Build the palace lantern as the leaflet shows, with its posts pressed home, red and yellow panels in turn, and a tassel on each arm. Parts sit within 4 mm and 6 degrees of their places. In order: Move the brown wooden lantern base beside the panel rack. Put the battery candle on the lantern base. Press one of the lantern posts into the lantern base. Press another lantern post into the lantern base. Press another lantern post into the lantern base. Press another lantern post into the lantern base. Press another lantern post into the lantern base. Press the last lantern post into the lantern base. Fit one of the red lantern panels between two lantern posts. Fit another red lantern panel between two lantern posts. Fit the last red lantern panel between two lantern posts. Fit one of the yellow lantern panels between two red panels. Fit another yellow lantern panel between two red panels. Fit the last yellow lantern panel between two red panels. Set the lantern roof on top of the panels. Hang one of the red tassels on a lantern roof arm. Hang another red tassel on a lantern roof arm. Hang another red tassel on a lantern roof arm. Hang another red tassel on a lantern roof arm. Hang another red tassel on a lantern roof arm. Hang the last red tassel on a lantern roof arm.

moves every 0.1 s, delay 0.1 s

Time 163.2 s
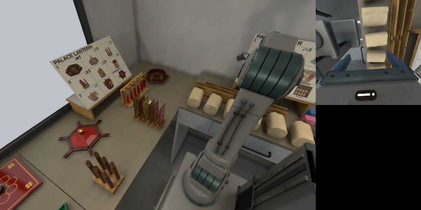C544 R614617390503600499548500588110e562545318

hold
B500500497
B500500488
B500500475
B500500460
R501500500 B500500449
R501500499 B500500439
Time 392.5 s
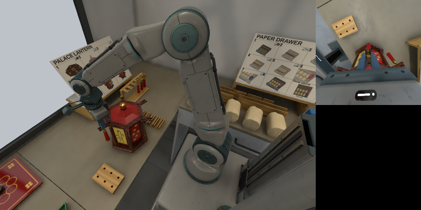C544 R443636351501600502429499570014e519531337

R500499500500500500515
R500499500500500500511
hold
hold
R499498500
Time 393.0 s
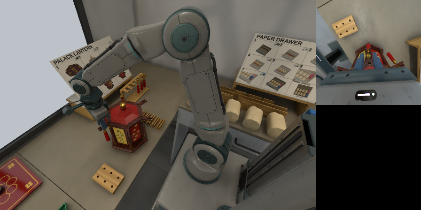C544 R443635351501600502429500570025e519531337

R499494500
R500488500
R501483500
R501484500
hold
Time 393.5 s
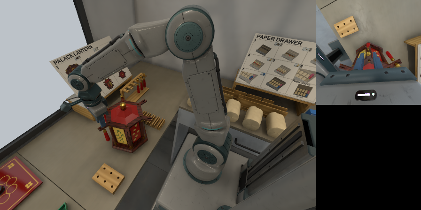C544 R443630351501600502429499570025e521530336

hold
hold
hold
R499494511500503500500
R498488523500507500500
R499486537500512500500
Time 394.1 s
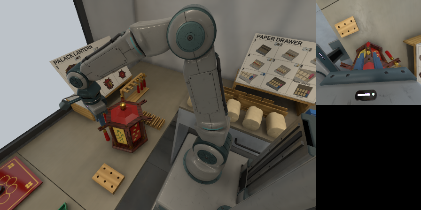C544 R443628352501600502429500571025e521530335

R502489545500515499500
R505494551500516500500
R507499554500516500500
R510500554500515500500
R512500554500515500500
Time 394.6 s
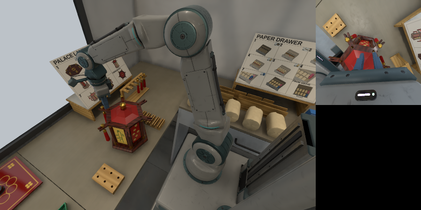C544 R445624375502600501449500586025e521532341

R514499554500515500500
R515499554500516500500
R514500554500515500500
R512502554501515500500
R512504553501515500500
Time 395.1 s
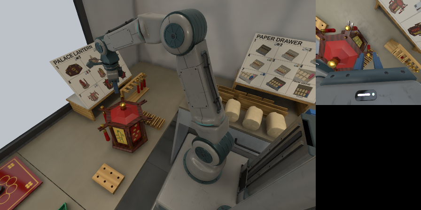C544 R453624402502600500474501596025e519535351

R513506552500515500500
R513507551500515500500
R513508551500514500500
R514509551501514500500
R514509550501515500500
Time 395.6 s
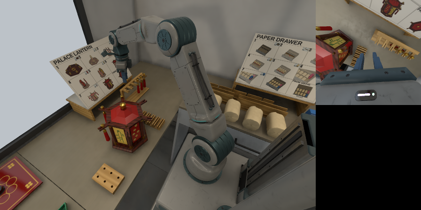C544 R460626428503600500500501600025e516543364

R516510550500515500500
R516511550500514500500
R518511551500514500500
R518510550501513500500
R520511551501512500500
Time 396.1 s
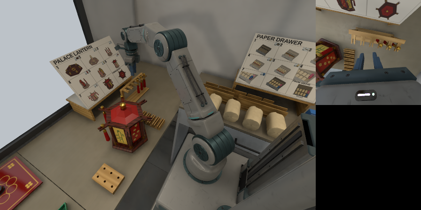C544 R469632453503600499525501597025e514556380

R520513551500512500500
R519517549500512500500
R515520544500511500500
R511520532501507500500
R508518521501504500500
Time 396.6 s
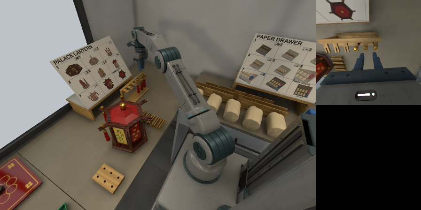C544 R478639477503600498545501590025e514581398

R504510510
hold
hold
hold
R500500500
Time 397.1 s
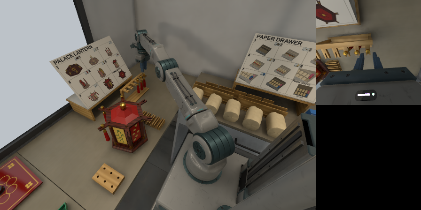C544 R481644483503600499548500588025e515594403

hold
R500503500
R500507500
R499511499
R499512499
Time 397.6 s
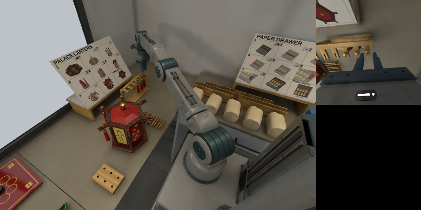C544 R481646483503600499548500588025e515593402

R499513499
R500514500
R500512500
R500509499
R500505499
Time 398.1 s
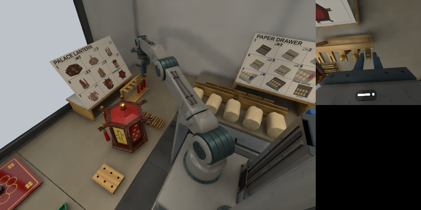C544 R480652482503600499548500588025e515591402

hold
hold
R500500500500500500492
hold
hold
hold
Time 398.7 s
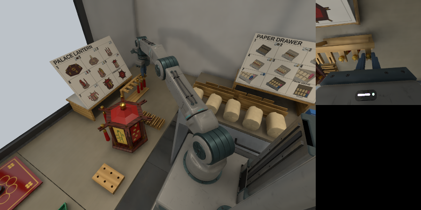C544 R480653482503600499548500588017e514591401

R500499500500500500483
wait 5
R500500500
hold
hold
R500498500
R501496499
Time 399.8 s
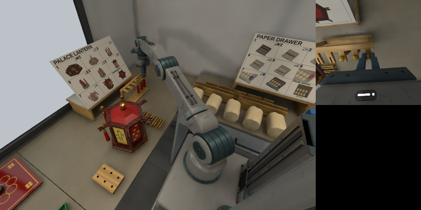C544 R480653482503600499548500588014e514591402

R505497498
R509498495
R512500493
R513500491
R513499492
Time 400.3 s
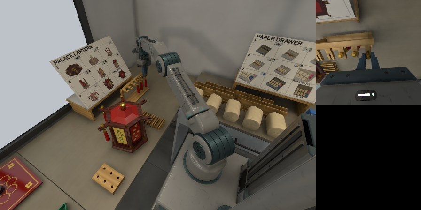C544 R483652480503600499548500588014e516584400

R512496491500499500500
R513493488500495500500
R514491482500491500500
R513486473500486500500
R509483465499482500500
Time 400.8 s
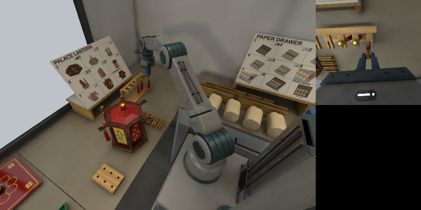C544 R490650475503600499542500591014e520570394

R504481457499480500500
R501482453500480500500
R500484451500481500500
R501486453500481499500
R503489457499480499500
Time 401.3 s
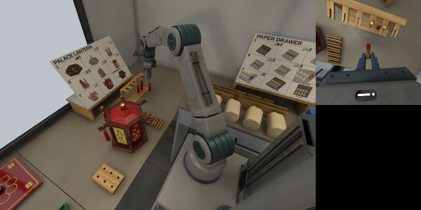C544 R492641454502600501510499599014e526549379

R504491459499480500500
R505492460499480500500
R505492461500481500500
R504493460500481500500
R505494459500481500500
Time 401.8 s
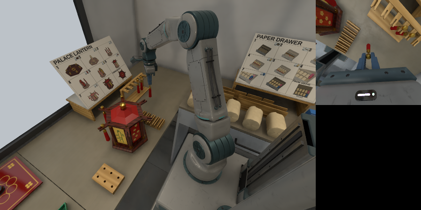C544 R493637433503600501475499597014e532537364

R504495459499480500500
R503496460499480500500
R500499459500480500500
R499500457500481500500
R496500460500483500500
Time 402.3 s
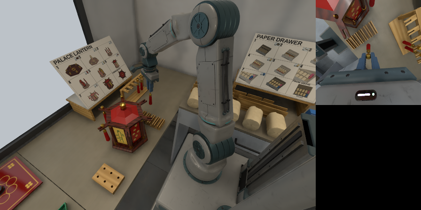C544 R494635413502600502444499583014e538530350

R494500468499486500500
R494500479499492500500
R495499488
R497498496500500500500
R499499499
